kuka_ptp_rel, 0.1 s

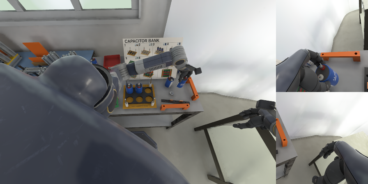R joints 58 60 -65 122 44 -99 52, 458 -217 215, 3 12 -99, 98 -18 0, 57, tips 15 11 125, 24 83 125, 6 83 125, -10 40 66, -22 40 59. L joints 33 57 -67 91 41 -74 35, 571 88 139, -2 -13 -99, -98 21 0, 43, tips 15 -17 124, 24 -74 125, 6 -76 125, -10 -42 56, -22 -42 51. Torso joints 629. Base. Head 43 60. Camera 83 45 624, 37 34 -86, 68 -73 0

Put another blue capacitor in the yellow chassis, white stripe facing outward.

R: GRIP(57.8)
L: PTP_REL {A1 1.81, A2 0.92, A3 1.25, A4 1.02, A5 4.67, A6 -1.00, A7 -5.28}
L: GRIP(27.6)
